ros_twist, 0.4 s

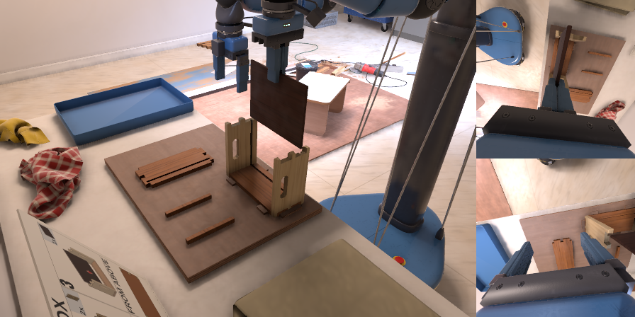R 598 -201 221, 0 0 -100, -1 100 0, 94. L 623 13 313, -1 1 -100, 100 -1 -1, 5. Base. Camera 1120 594 617, -47 -68 -56, -82 57 -1

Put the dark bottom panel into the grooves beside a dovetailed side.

right_twist: {linear: {x: 0.000, y: 0.000, z: 0.000}, angular: {x: 0.00, y: 0.00, z: 0.00}}
right_gripper: {position: 0.094}
left_twist: {linear: {x: 0.000, y: -0.001, z: -0.019}, angular: {x: 0.00, y: 0.00, z: 0.00}}
left_gripper: {position: 0.000}
cmd_vel: {linear: {x: 0.000, y: 0.000}, angular: {z: 0.000}}
